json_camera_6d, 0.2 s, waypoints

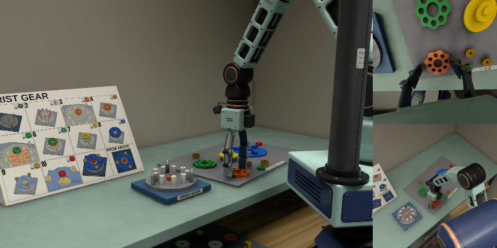R 150 130 1152, 0 98 19, 57 -15 81, 85. Base. Camera 386, 0 -98 -19
{"arm": {"position": [0.150, 0.130, 1.152], "rotation": [-0.824, -0.108, 0.557, 0.567, -0.154, 0.809], "gripper": 0.085}, "base": [0.000, 0.000, 0.000]}

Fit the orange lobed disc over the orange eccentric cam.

{"arm": {"position": [0.150, 0.132, 1.154], "rotation": [-0.823, -0.112, 0.556, 0.568, -0.158, 0.808], "gripper": 0.085}, "base": [-0.001, 0.000, 0.000]}
